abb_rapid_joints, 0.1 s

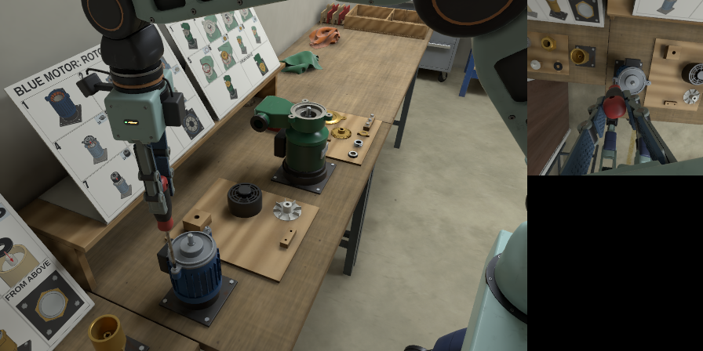R joints -34 34 -21 73 12 75 166, 564 203 312, 1 0 -100, 47 -89 0, 31. Torso joints 380. Camera 167 527 719, 43 -67 -61, -84 -54 -1
MoveAbsJ [-33.7,33.9,-20.7,72.8,11.8,74.8,165.5], vmax, fine, tool0;
g_MoveTo 30.7;
Set_torso [380.2];

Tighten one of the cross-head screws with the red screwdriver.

MoveAbsJ [-33.9,33.7,-20.8,72.7,11.7,75.2,165.7], vmax, fine, tool0;
g_MoveTo 0.5;
